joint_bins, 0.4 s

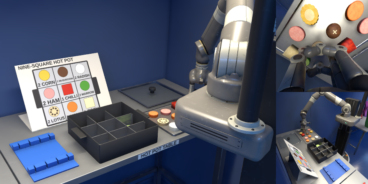R joints 64 58 18 89 -35 43 -76, 443 -468 56, 2 1 -100, 87 50 3, 50, tips 0 -50 186, 30 -26 120, 0 23 191, -30 -25 120. Torso joints 925. Base. Camera -329 878 725, 61 -70 -38, -75 -67 3

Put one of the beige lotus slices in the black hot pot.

119 93 123 146 141 143 161 79 128 128 128 128 128 128 128 128 128 128 128 128 128 128 128 128
